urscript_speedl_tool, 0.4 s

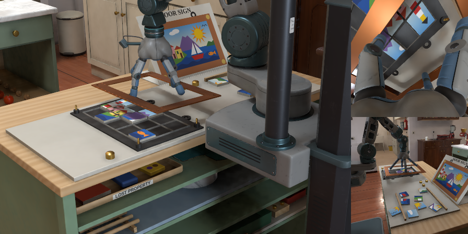R -70 599 1702, 1 100 1, 79 -1 62, 134, tips 0 -85 161, 124 0 138, 0 68 165, -124 0 138. Base. Camera 1493, -1 38 92, 100 2 0

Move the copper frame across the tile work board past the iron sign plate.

speedl(in_tool([0.009, -0.263, 0.000, 0.01, 0.00, -0.01]), a=5)
rq_move(0)
set_thumb([0.000, 0.000, 0.000])
set_index([0.000, 0.000, 0.000])
set_middle([0.000, 0.000, 0.000])
set_ring([0.000, 0.000, 0.000])
set_base([0.000, 0.000, 0.000])
